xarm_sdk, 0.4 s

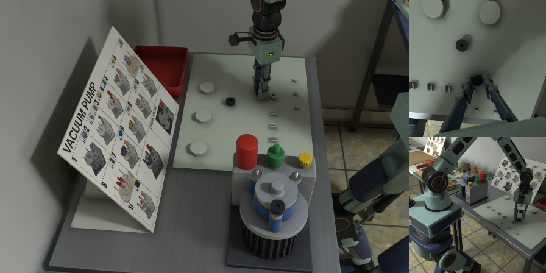R 377 -323 35, 0 0 -100, 19 -98 0, 27. Base. Camera 602 641 873, -4 -68 -73, -100 9 -2
arm.set_servo_cartesian([376.9, -322.6, 35.0, -179.9, 0.0, 11.0])
arm.set_gripper_position(166)
base.move(0.0, 0.0, 0.0)

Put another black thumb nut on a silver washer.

arm.set_servo_cartesian([376.8, -320.9, 67.0, -179.9, 0.0, 11.0])
arm.set_gripper_position(0)
base.move(0.1, 0.0, 0.0)
